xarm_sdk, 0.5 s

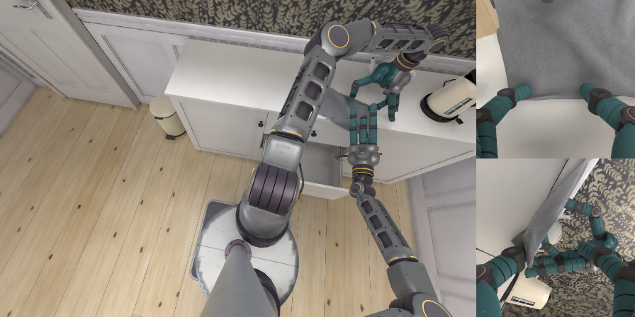R 487 688 895, 7 100 0, -53 4 85, 78, tips 0 -54 232, 37 164 206, 0 52 234, -37 164 206. L 485 837 895, -12 -6 -99, -95 30 10, 85, tips 0 58 232, 37 -161 210, 0 -55 234, -37 -164 206. Camera -36 62 1733, -8 36 -93, 98 19 0
right.set_servo_cartesian([486.5, 687.6, 895.2, 89.9, 32.2, 175.8])
right.set_gripper_position(328)
right.move_thumb(0.0, -54.3, 231.7)
right.move_index(36.8, 163.9, 206.4)
right.move_middle(0.0, 51.8, 234.2)
right.move_ring(-36.8, 164.1, 206.4)
left.set_servo_cartesian([484.7, 836.9, 894.5, 174.3, -5.1, -106.9])
left.set_gripper_position(359)
left.move_thumb(0.0, 58.2, 232.0)
left.move_index(36.8, -160.6, 209.9)
left.move_middle(0.0, -55.3, 234.5)
left.move_ring(-36.8, -164.2, 206.4)

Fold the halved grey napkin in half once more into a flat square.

right.set_servo_cartesian([486.0, 689.0, 895.0, 89.7, 32.2, 175.8])
right.set_gripper_position(330)
right.move_thumb(0.0, -55.2, 231.3)
right.move_index(36.9, 164.0, 206.3)
right.move_middle(0.0, 52.5, 233.8)
right.move_ring(-36.9, 163.9, 206.8)
left.set_servo_cartesian([486.3, 847.1, 893.2, 174.0, -5.2, -106.8])
left.set_gripper_position(364)
left.move_thumb(0.0, 58.3, 232.1)
left.move_index(36.9, -165.1, 205.7)
left.move_middle(0.0, -56.1, 234.5)
left.move_ring(-36.9, -163.8, 206.9)
